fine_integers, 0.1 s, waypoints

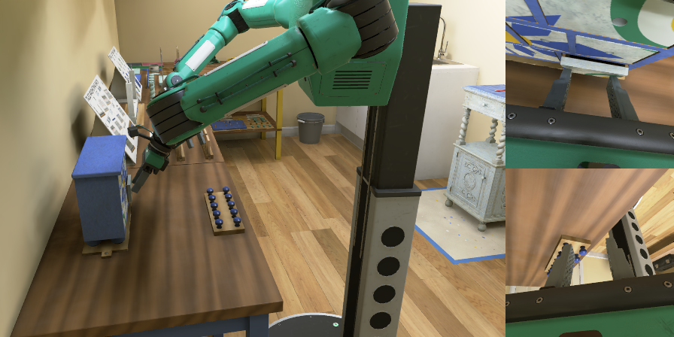R 424 -317 133, -34 37 -86, -73 -69 -1, 41. L 592 -105 81, 55 8 -83, 15 -99 0, 46. Base. Camera 343 1092 625, -7 -92 -39, -100 7 1
42398,-31726,13290,-26137,11210,7020,4099,59193,-10506,8089,-29597,-2169,-9007,4617,0,0,0

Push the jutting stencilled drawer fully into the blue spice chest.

42406,-31667,13280,-26149,11220,7018,4099,59807,-10351,8089,-29624,-2052,-9010,4617,10,-12,-5
